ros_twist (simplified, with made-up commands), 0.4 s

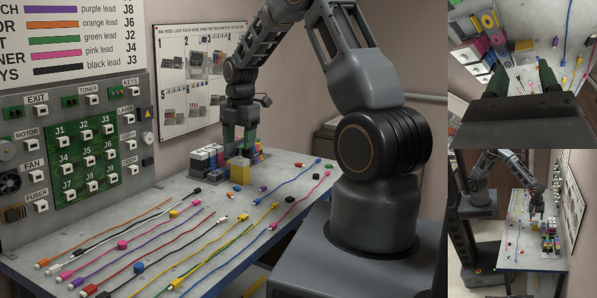R 437 -288 968, 1 1 -100, -98 22 -1, 56. Base. Camera 4 690 1301, 42 -85 -32, -90 -44 0

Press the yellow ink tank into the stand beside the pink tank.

twist: {linear: {x: -0.010, y: 0.003, z: -0.025}, angular: {x: -0.01, y: 0.00, z: 0.00}}
gripper: {position: 0.056}
cmd_vel: {linear: {x: 0.000, y: 0.000}, angular: {z: 0.000}}
